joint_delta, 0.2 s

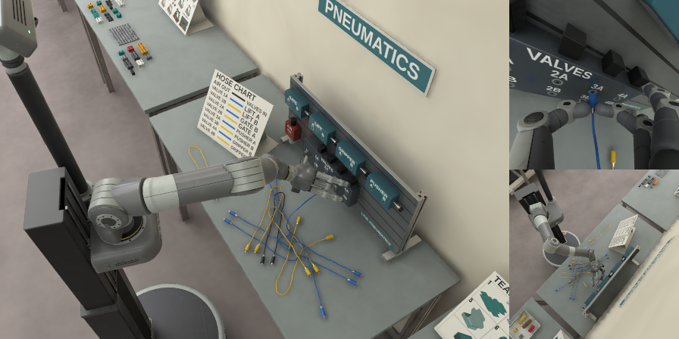R joints 12 75 42 95 48 -70 25, 808 160 132, 86 -11 -50, 18 -85 50, 6, tips 0 -17 158, 30 94 176, 0 12 161, -30 94 177. Torso joints 953. Base. Camera 299 -835 1515, 14 63 -76, 97 -24 -2

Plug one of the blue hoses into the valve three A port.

R529530485520339466593494t500521485i500500500m500469476r500499500 B500500500
